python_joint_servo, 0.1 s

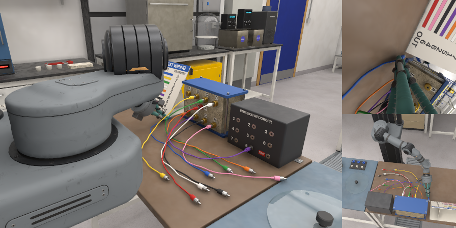R joints -19 -51 91 49 -95 47 -38, 589 542 19, 75 19 -64, 10 92 39, 3. Torso joints 926. Base. Camera -1 -369 473, 53 76 -37, 82 -57 0
arm.servo_j([-0.333, -0.887, 1.588, 0.851, -1.652, 0.814, -0.668])
arm.gripper.move(0.003)
torso.move(0.926)
base.move(0.000, 0.000, 0.000)

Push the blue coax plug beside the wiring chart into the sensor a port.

arm.servo_j([-0.311, -0.932, 1.578, 0.878, -1.657, 0.829, -0.647])
arm.gripper.move(0.000)
